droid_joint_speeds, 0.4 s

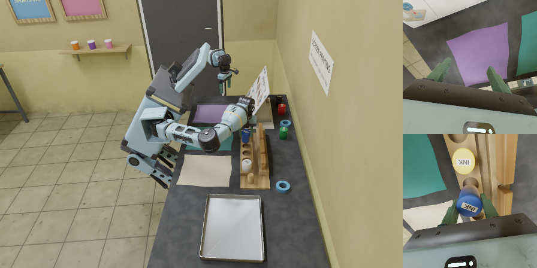R joints 127 34 -79 93 94 -103 -31, 551 -175 121, -1 0 -100, 100 -1 -1, 48. L joints 156 63 -99 121 -67 99 28, 414 294 181, 0 0 -100, -50 -87 0, 84. Torso joints 305. Base. Camera 533 -1540 1112, -14 80 -58, 99 11 -9

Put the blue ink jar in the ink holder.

[-0.08, -0.03, -0.03, -0.02, -0.07, 0.07, 0.00, 0.66, 0.00, 0.00, 0.00, 0.00, 0.00, 0.00, 0.00, 0.24, 0.000, 0.000, 0.000, 0.000]
